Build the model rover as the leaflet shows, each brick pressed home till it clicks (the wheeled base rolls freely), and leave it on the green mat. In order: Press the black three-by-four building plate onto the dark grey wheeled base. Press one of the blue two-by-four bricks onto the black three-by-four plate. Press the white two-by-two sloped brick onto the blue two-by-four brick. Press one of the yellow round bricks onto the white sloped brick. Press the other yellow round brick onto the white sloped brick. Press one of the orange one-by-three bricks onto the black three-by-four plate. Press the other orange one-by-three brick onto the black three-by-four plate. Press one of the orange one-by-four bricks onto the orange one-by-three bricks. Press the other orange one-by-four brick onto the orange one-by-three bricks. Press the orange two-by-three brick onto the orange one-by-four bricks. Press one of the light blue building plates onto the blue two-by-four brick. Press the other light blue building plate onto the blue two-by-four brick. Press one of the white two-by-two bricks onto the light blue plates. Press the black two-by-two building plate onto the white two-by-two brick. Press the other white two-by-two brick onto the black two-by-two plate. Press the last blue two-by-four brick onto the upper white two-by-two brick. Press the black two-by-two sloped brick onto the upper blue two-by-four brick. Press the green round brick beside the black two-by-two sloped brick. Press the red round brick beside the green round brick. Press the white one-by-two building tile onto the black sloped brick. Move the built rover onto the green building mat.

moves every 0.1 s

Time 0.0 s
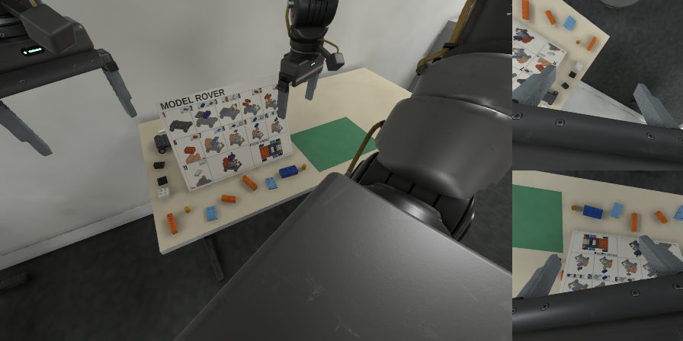C550 R526576370500600500431500428110e577484338 L437549312500600500431500428110e433475242 E453550

hold
R500499500
R500498500
R500496500e500496500 Le498497501
R500494500e500494500
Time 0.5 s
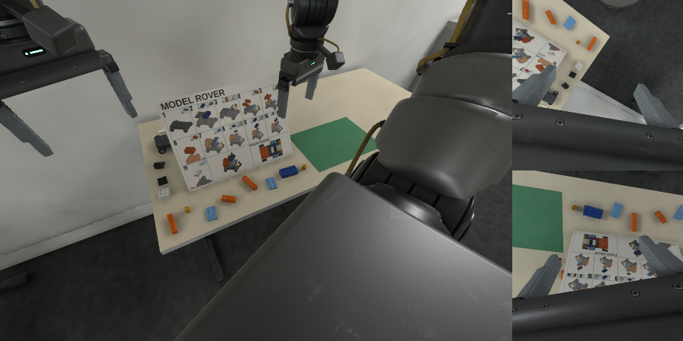C550 R526576370500600500431500428110e577484337 L437549312500600500431500427110e433476242 E453550

R500492500e500491501 Le494494502
R500491499e500490501 L500501499e494493502
R500488499e500488500 Le493492503
R500487499e500487500 Le493491503
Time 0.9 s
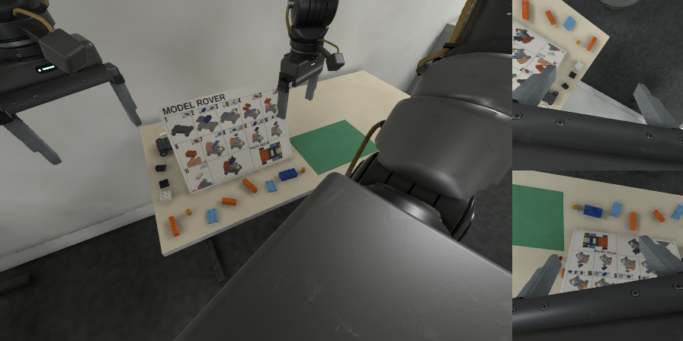C550 R526576370500600500431500428110e577484338 L438554311500600500431500428110e431477243 E453550

R500484500e500485500 Le492490504
R499483500e500483501 Le492489505
R499482500e500482501 L500501500e491488505
R500481500e500481500 Le491488506
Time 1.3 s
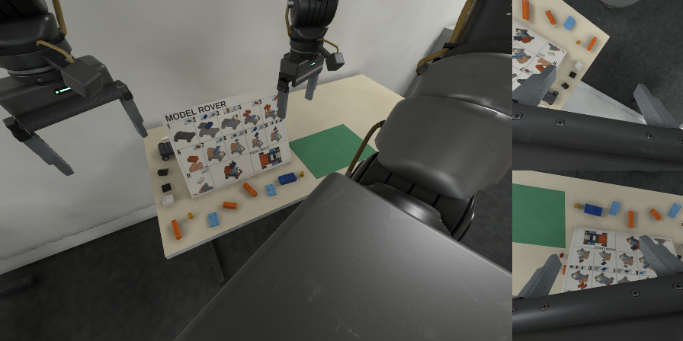C550 R526576370500600500431500428110e577485338 L438560312500600500431500428110e428480244 E453550

R500479500e500479500 Le491487506
R500477500e500477500 Le491486507
R500476499e500476500 Le491486507
R500476499e500476500 Le491487507
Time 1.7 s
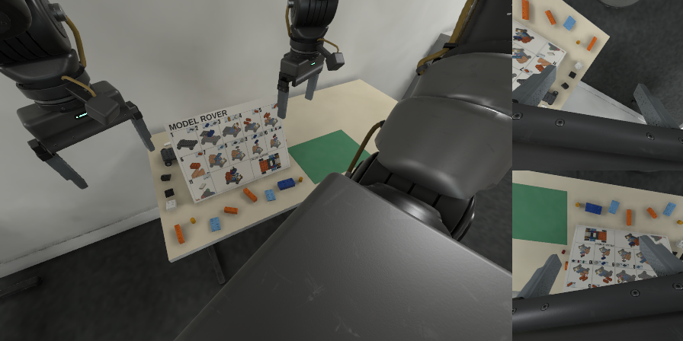C550 R526576370500600500431500428110e577485338 L438569312500600500431500427110e425483247 E453550

R500476500e500477499 Le492487507
R500474500e500476499 Le492487507
R500474500e500476499 Le493488508
R500474500e500475499 Le493488508
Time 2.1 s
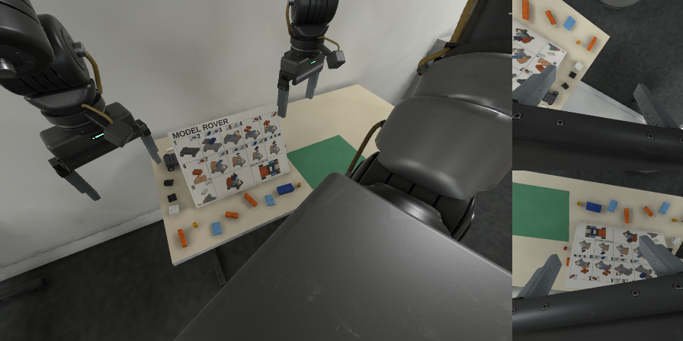C550 R526575370500600500431500428110e577484337 L438578312500600500431500427110e422487250 E453550

R500474500e500475499 Le494488508
R500474500e500475499 Le494488508
R500475499e500476499 Le494489508
R500477499e500477500 Le495489508
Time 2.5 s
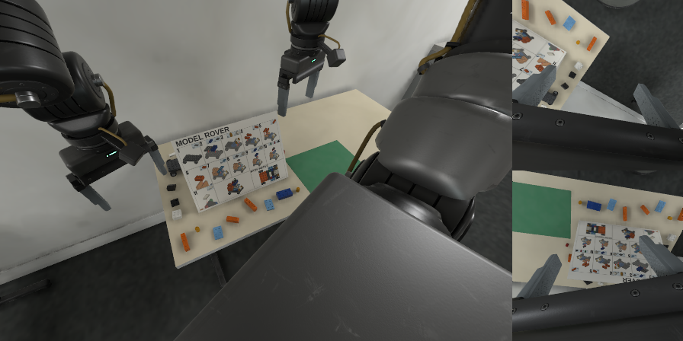C550 R526574370500600500431500428110e577484337 L438587312500600500431500427110e420492253 E453550

R500477499e500477500 Le495489508
R500477500e500477501 Le496489508
R500477500e500477501 Le495490508
R500478500e500477501 Le496490508
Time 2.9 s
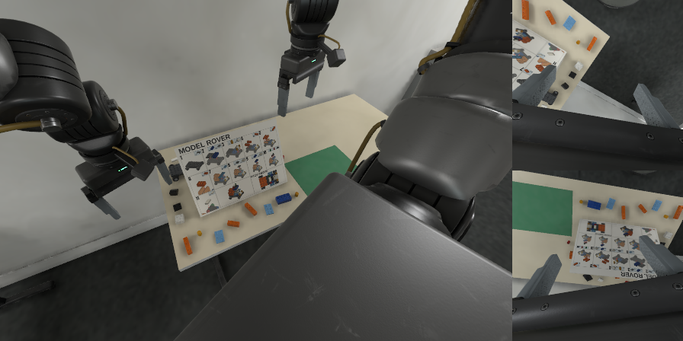C550 R526574370500600500431500428110e577484337 L438596312500600500431500428110e418497257 E453550

R500479500e500478501 Le496490508
R500480500e500478502 Le497490508
R500482500e500479503 L500499500e497491508
R500483500e500480502 Le497492507
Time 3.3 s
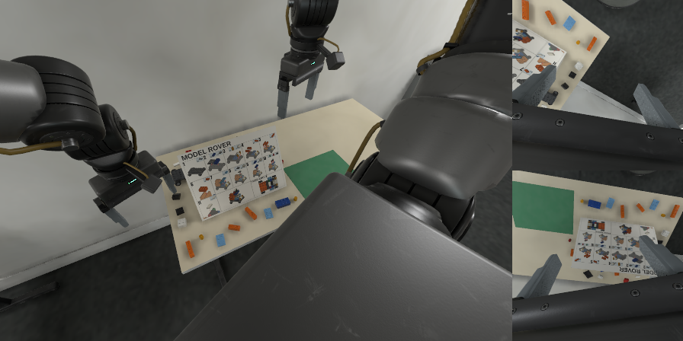C550 R526576370500600500431500428110e577485337 L438605312500600500431500427110e417502260 E453550

R500484499e500483501 Le498494506
R499486499e500486500 Le498495504
R499488499e500488500 Le499495503
R500489500e500490500 L499499499
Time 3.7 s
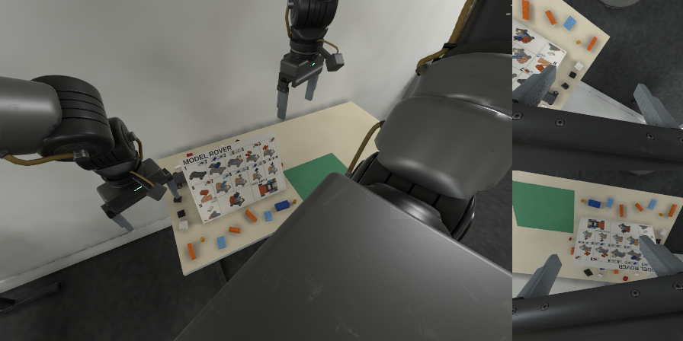C550 R526576370500600500431500428110e577484338 L438610312500600500431500428110e416505262 E453550

R500491500e500492499
R500493500e500494500
hold
R500497500
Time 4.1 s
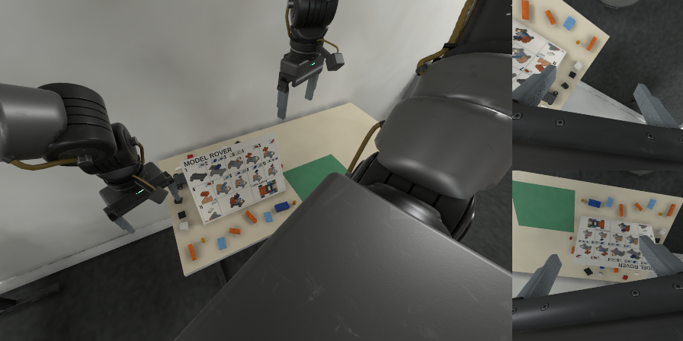C550 R526576370500600500431500428110e577484338 L437613311500600500431500427110e416506263 E453550

hold
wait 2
B500500499
B500500493
B500500485
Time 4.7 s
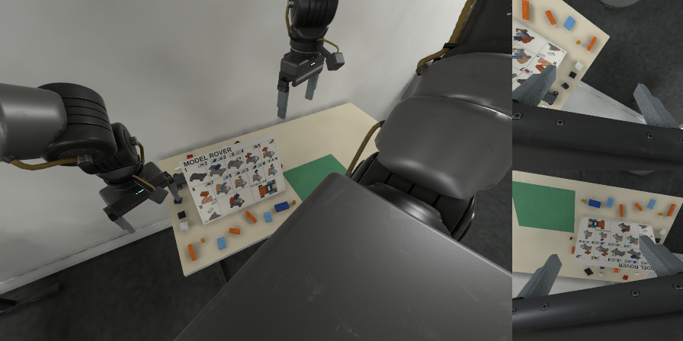C550 R526576370500600500431500428110e577484338 L437612312500600500431500427110e416506263 E453550

B500500476
R502500500 L502499501 B500500468
B500500459
B500500452
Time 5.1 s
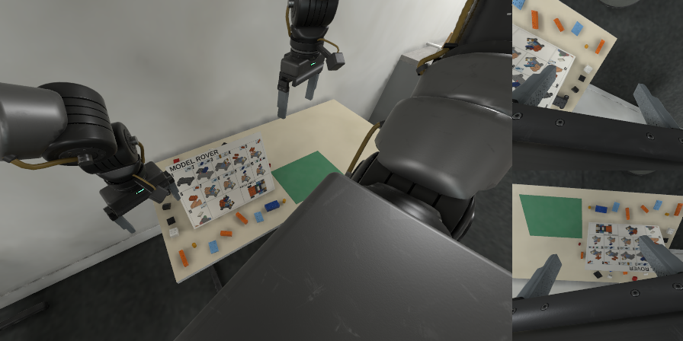C550 R526576370500600500431500428110e577484338 L438612312500600500431500427110e416506263 E453550

R502500499 B500500445
B500500439
B500500433
B500500428
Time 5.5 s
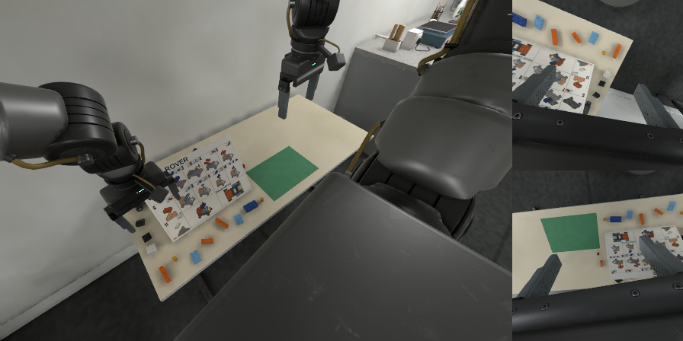C550 R526576370500600500431500428110e577484337 L438612312500600500431500427110e416506263 E453550

L501500500 B500500423
B500500421
B500500417
R501499499 L501499499 B500500415
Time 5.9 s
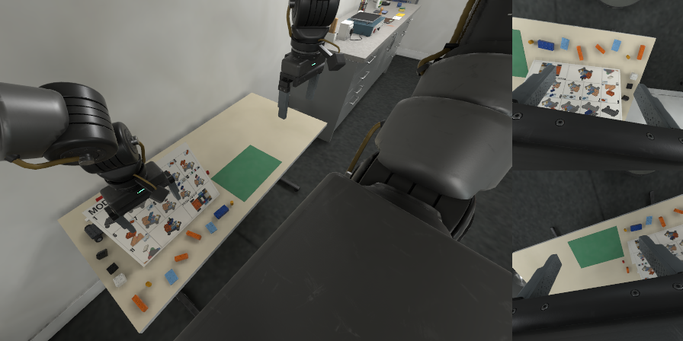C550 R526576370500600500431500428110e577484337 L438612312500600500431500427110e416506263 E453550

B500500413
B500500413
B500500414
B500500415
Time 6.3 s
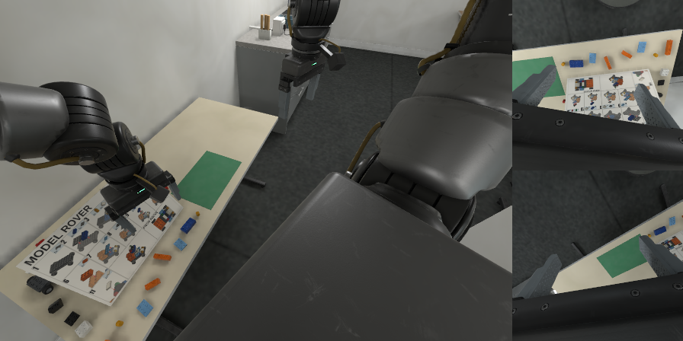C550 R527576370500600500431500428110e577484337 L438612312500600500431500428110e416506263 E453550

B500500417
B500500421
B500500424
B500500431
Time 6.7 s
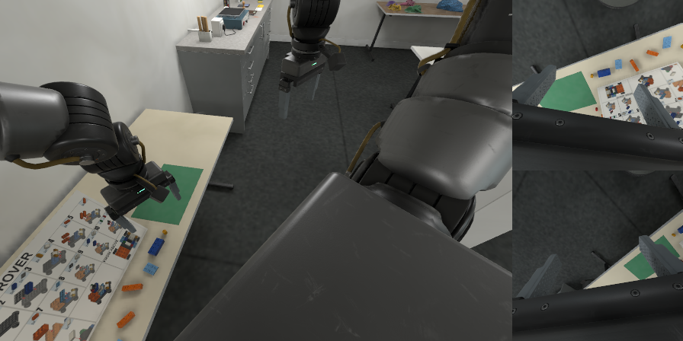C550 R526576370500600500431500428110e577484337 L438612312500600500431500427110e416506263 E453550

L499500499 B500500435
B500500441
R498499500 B500500448
B500500455
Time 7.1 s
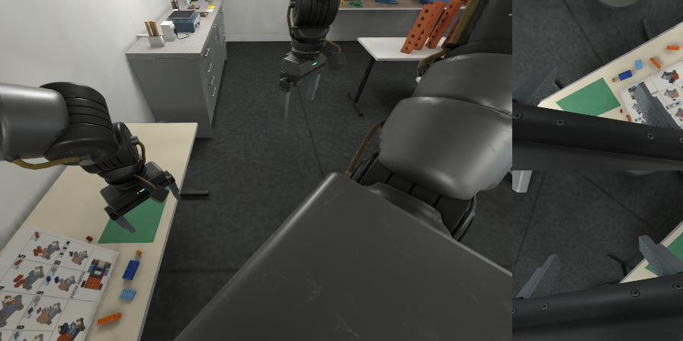C550 R526576370500600500431500428110e577484337 L438612312500600500431500428110e416506263 E453550

B500500463
R499500499 B500500471
L498500499 B500500480
R498500499 B500500488
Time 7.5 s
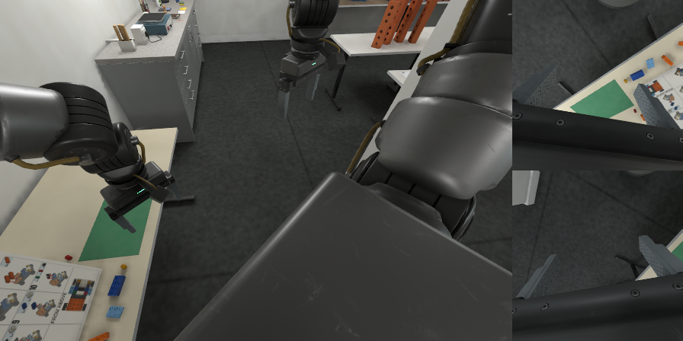C550 R526576370500600500431500428110e577484337 L438612312500600500431500428110e416506263 E453550

B501500496
L499500499 B507500500
B518500502
B529500502
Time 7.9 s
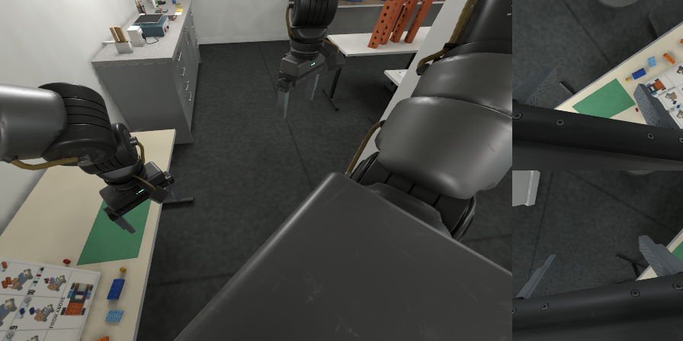C550 R526576370499600500431500428110e575484339 L437612312500600500431500428110e415506264 E453550

B538500502
B547500502
B556500502
R498500501 B562500502
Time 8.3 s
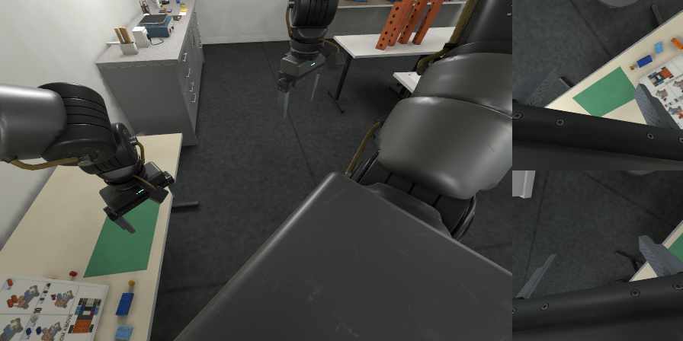C550 R526576370500600500431500428110e576484338 L437612312500600500431500427110e416506263 E453550

B566500503
B568500503
B571500503
B570500503
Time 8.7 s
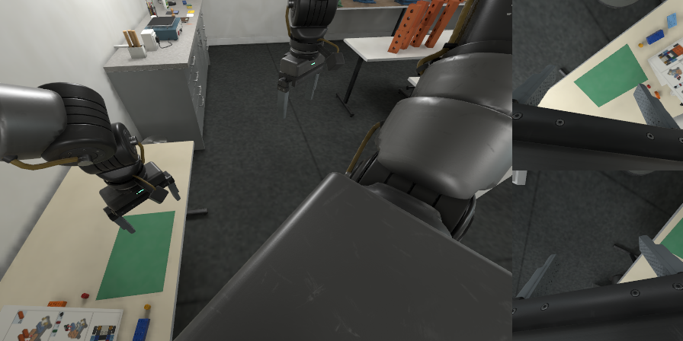C550 R526576370500600500431500428110e576484338 L437612312500600500431500427110e416506263 E453550

B568500503
B564500503
B560500502
B553500502
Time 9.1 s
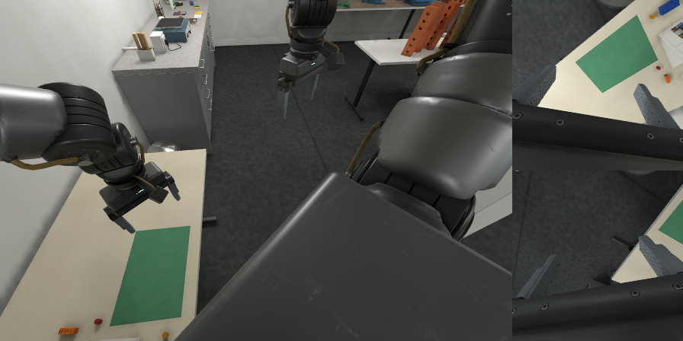C550 R526576370500600500431500428110e577484337 L438612311500600500431500427110e416506263 E453550

B544500502
B535500502
B525500501
B514500500
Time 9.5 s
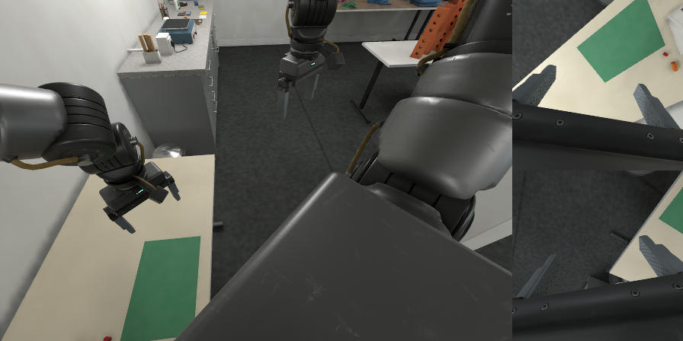C550 R526576370500600500431500428110e577484337 L438613311500600500431500428110e417506262 E453550

B506500502
B506500511
B512500524
R497500500 L497500500 B519501539
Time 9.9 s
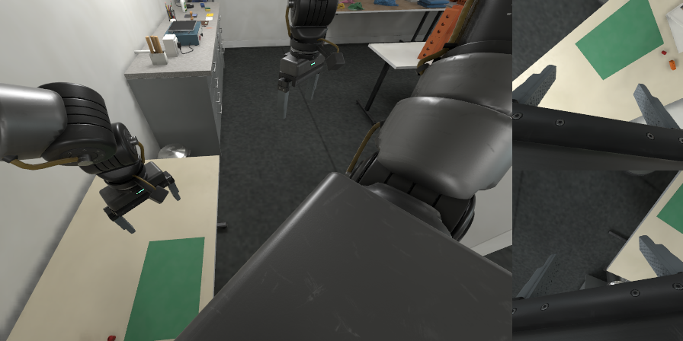C550 R525576370499600500431500428110e575484339 L437612312499600500431500428110e414506264 E453550

B525501551
R492501503 B531502562
R494500501 B535502568
L499500498 B538503575
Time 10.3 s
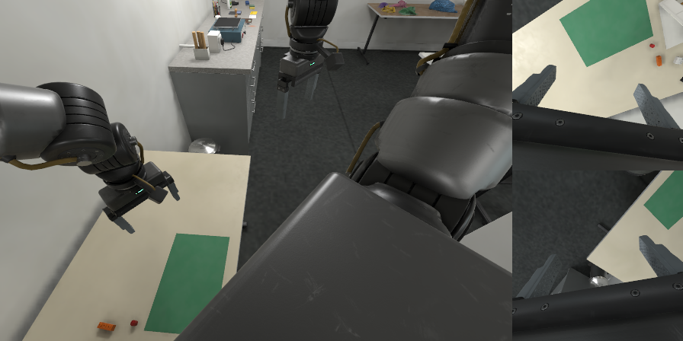C550 R525576370500600500431500428110e576484337 L437612311500600500431500427110e416506262 E453550

B540503577
B540503578
L498500499 B539503574
R499500500 B536503571
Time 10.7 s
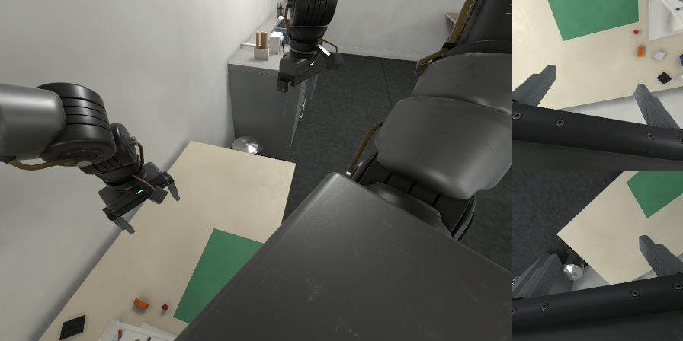C550 R525576370500600500431500428110e576484338 L437612311500600500431500427110e415506263 E453550

B531502561
L502499498 B527502550
R504498496 B521501539
B514501526
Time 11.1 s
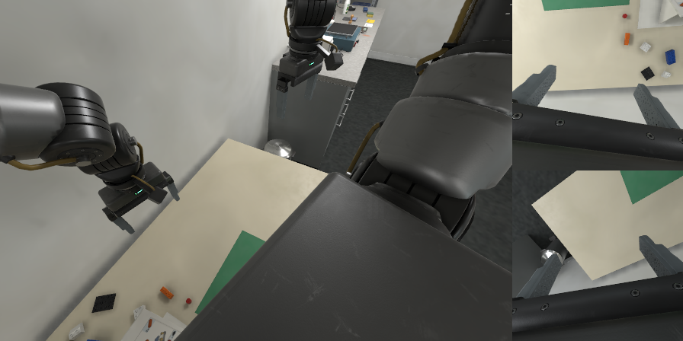C550 R525576370500600500431500428110e577483338 L437612311500600500431500428110e417506263 E453550

R505500499 B506501513
R505500499 L504499500
hold
hold
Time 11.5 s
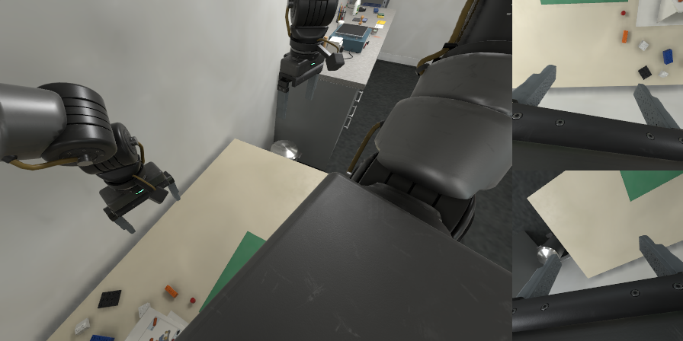C550 R526576370500600500431500428110e576484337 L438612311500600500431500428110e416506263 E453550

hold
hold
hold
hold
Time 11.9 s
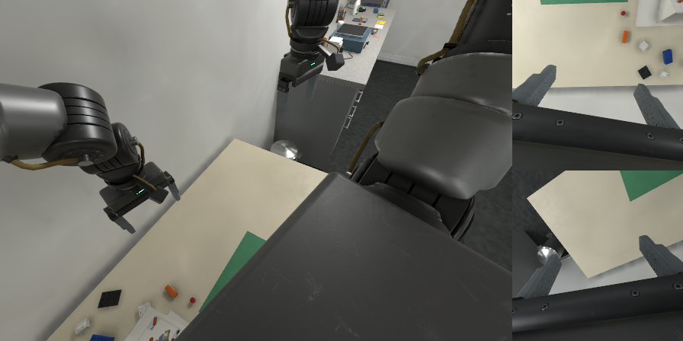C550 R526576370500600500431500428110e577484337 L438612311500600500431500427110e416506263 E453550

hold
L496509494500488500500 B500500500
L490519487500475500460
L482532480500460500460e465530497
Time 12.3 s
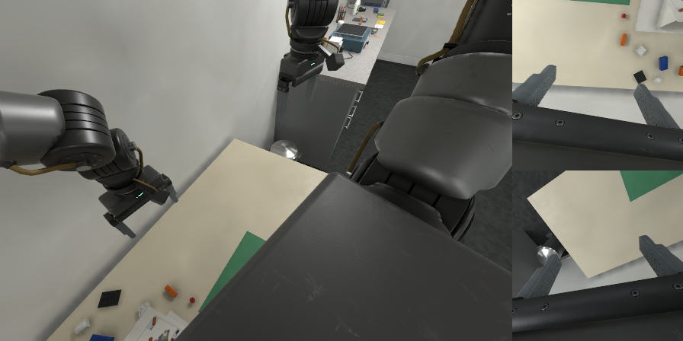C550 R526576370500600500431500428110e576484338 L435616310500600500443500418107e412509263 E453550

L478538476500452500460e458539495
L475542474500447500464
L474542475500445500500
L474542477500445500500
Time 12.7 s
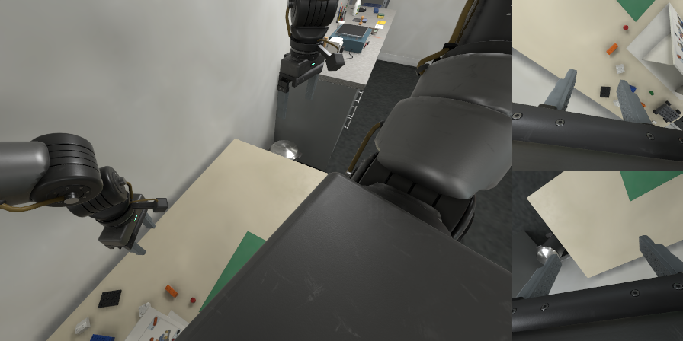C550 R526576370500600500431500428110e577484338 L427631300500600500506500400057e398524260 E453550

L473542478500445500500
L473542479500446500500
L471543480500445500500
L470543482500445500500
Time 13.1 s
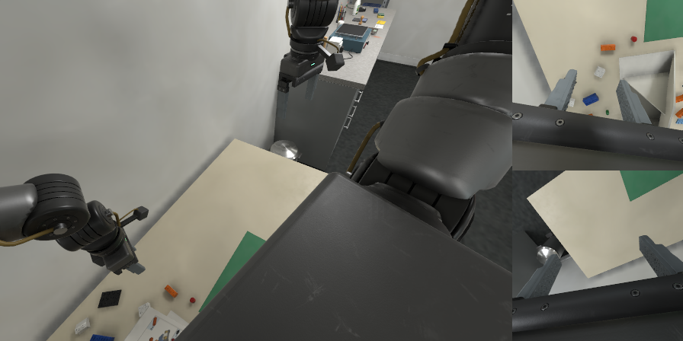C550 R526576370500600500431500428110e577484338 L417647292501600500571500430057e385541254 E453550

L469543483500445500500e478539481
L468542484500446501500e481539479
L467541485500446501500e483539478
L467542487500445500500e484541475
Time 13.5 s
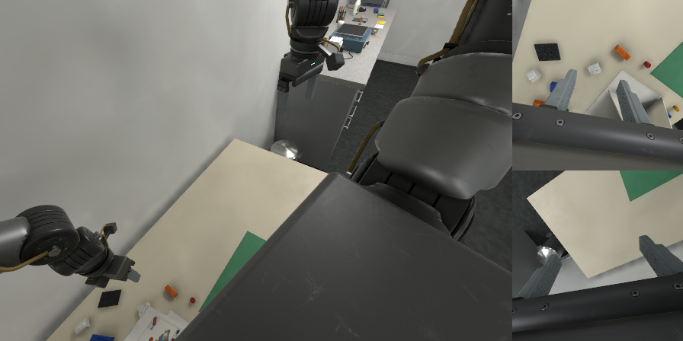C550 R526576370500600500431500428110e577484338 L404664286500600500600500496057e377556246 E453550

L466541489500446500500e489538478
L466543490500445500500
L465543492500445501500
L465542494500446501500
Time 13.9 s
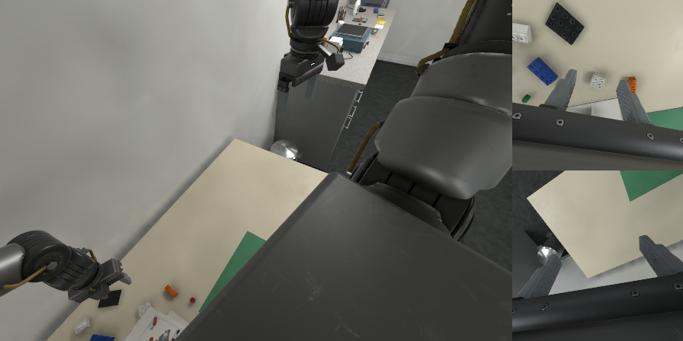C550 R526576370500600500431500428110e577484338 L391680283501600500577500564057e374572238 E453550

L466541495500446501500
L467540496500448501500
L468539497501450501500
L474532499501459500500
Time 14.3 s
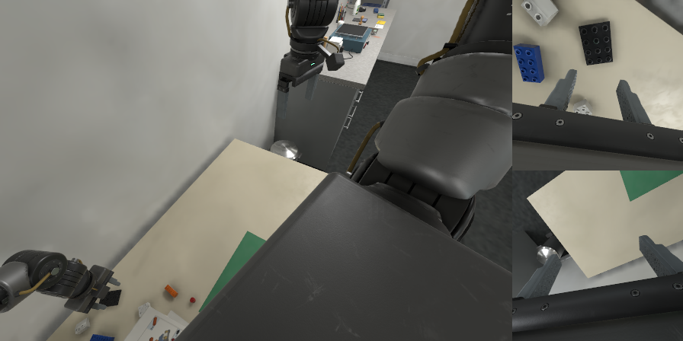C550 R526576370500600500431500428110e577484338 L378696281500600499516501599057e377587234 E453550

L481523500501469500500
L490512502500483500500
L496504502500493501500
hold
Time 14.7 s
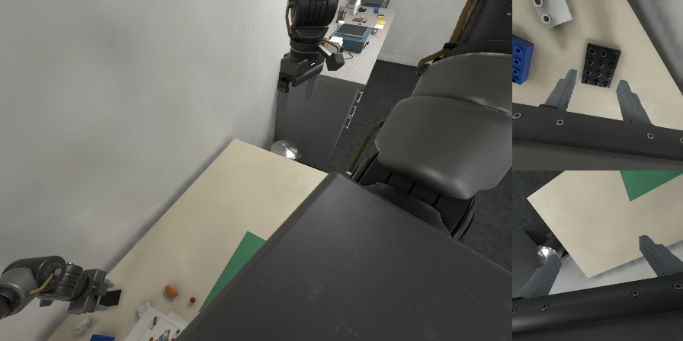C550 R526576370500600500431500428110e577484338 L373703281501600500487501599057e381594235 E453550

hold
hold
L496508499
L493515499501500500500
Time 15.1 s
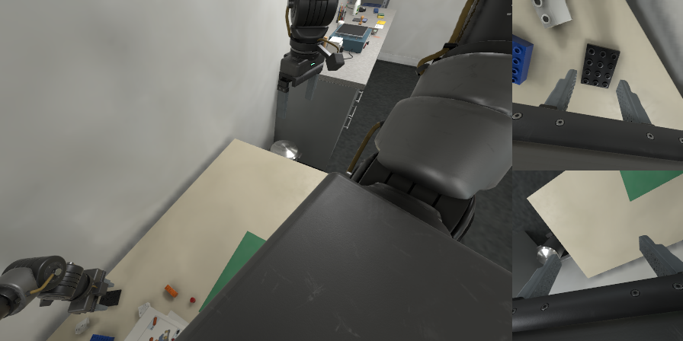C550 R526576370500600500431500428110e577484338 L372703281500600500487500599057e382594235 E453550

L494516499
L498509500
L500505501
L500503500
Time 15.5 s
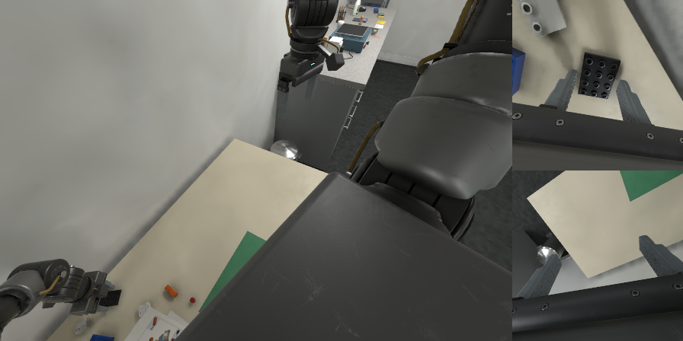C550 R526576370500600500431500428110e577484338 L371708281500600501487499599057e385597236 E453550

L500502500
hold
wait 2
L500500499500500500469
hold
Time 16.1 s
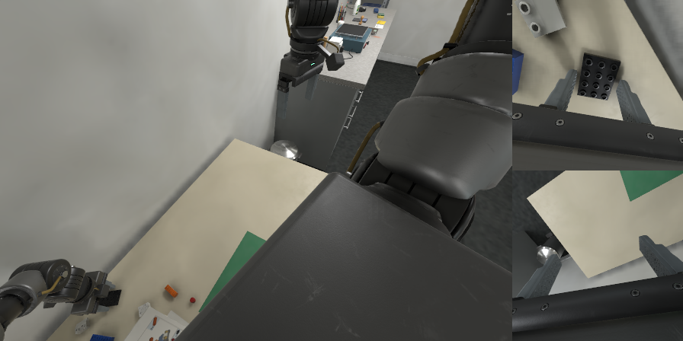C550 R526576370500600500431500428110e577484338 L371708281500600501487499599057e385598237 E453550

hold
hold
hold
hold
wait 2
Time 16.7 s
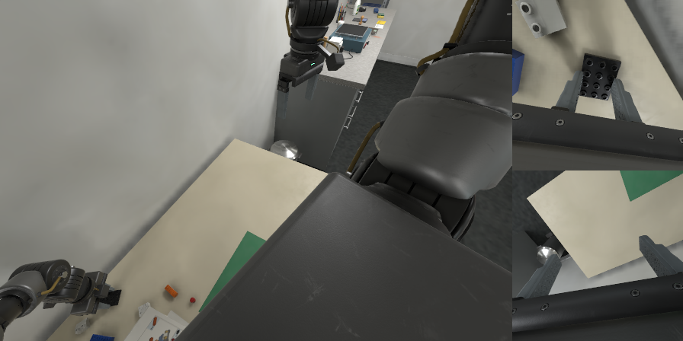C550 R526576370500600500431500428110e577484338 L371708281500600501487499599040e385598237 E453550

L501495500
L500488498
L499477487500502500500
L497471474500505500500
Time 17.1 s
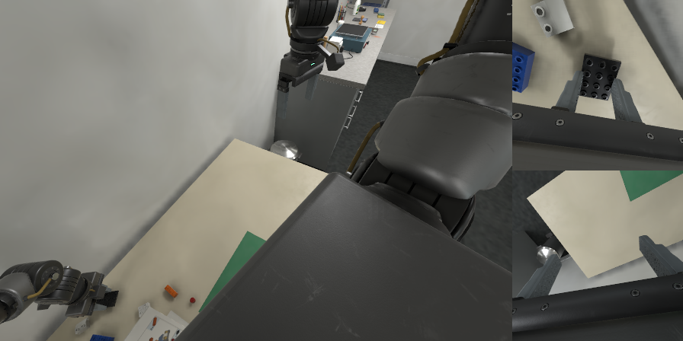C550 R526576370500600500431500428110e577484337 L371703278500600501489499599040e381594233 E453550

L495474458500509500500e462475456
L494482448500512499500e467478452
L493490440500513499500e471481448
L492494438499513499500
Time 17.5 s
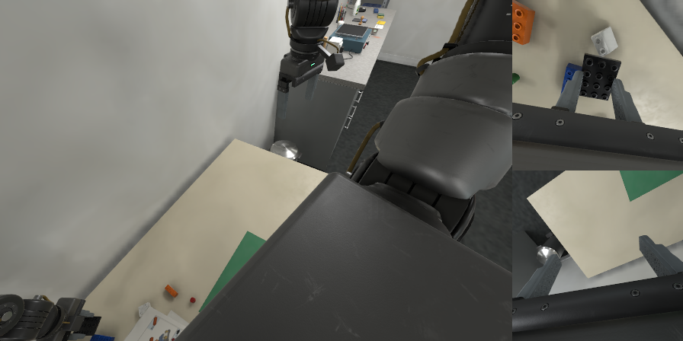C550 R526576370500600500431500428110e577484338 L369696258500600501504499600040e367586215 E453550

L493495437499513500500
L493496437500514500500
L494496437500514500500
L493496436500514499500
